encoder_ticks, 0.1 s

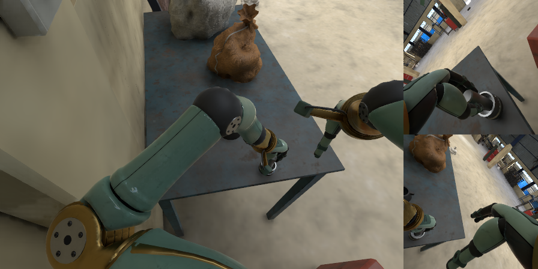R joints 160 -16 21 90 -18 -33 39, 454 -24 1056, 0 0 -100, 100 0 0, 81, tips 13 -10 103, 18 89 104, 3 89 105. L joints 113 -11 7 81 -68 10 51, 491 44 825, 0 0 -100, -85 53 0, 16, tips 12 -24 104, 20 -54 105, 5 -52 105. Torso joints 666. Camera 116 43 1396, 47 33 -82, 58 -82 0
3866,1869,2286,3072,1847,1673,2494,81,13,-10,103,18,89,104,3,89,105,3339,1922,2126,2975,1278,2167,2625,16,12,-24,104,20,-54,105,5,-52,105,666

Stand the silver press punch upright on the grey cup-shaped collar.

3868,1869,2287,3075,1847,1674,2494,81,13,-10,103,18,89,104,3,89,105,3359,1944,2152,2988,1243,2146,2637,1,15,-47,96,19,-44,101,5,-42,100,666
